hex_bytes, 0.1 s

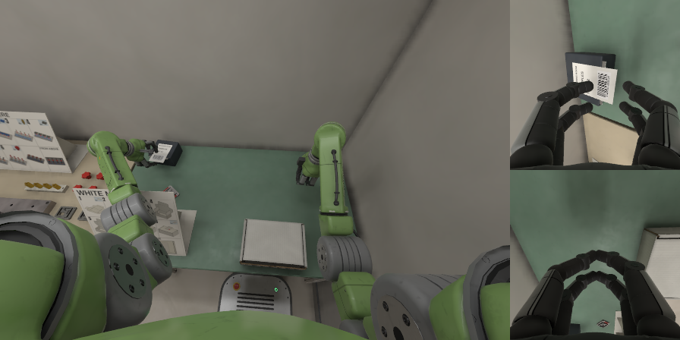R 189 632 381, -8 99 6, -9 5 -99, 0, tips 18 -3 146, 18 7 146, -18 6 146, -18 -3 146. L -481 685 553, 9 84 54, -13 55 -83, 43, tips 18 49 147, 18 -10 142, -18 -10 142, -18 48 147. Base. Head 4 56. Camera 1677, 0 83 56, 100 0 0

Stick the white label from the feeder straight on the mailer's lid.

800800800800800800FFF800800800800800800800800800800800800800800800800800800B658008008008008187F18008197F1800800800800800800800800
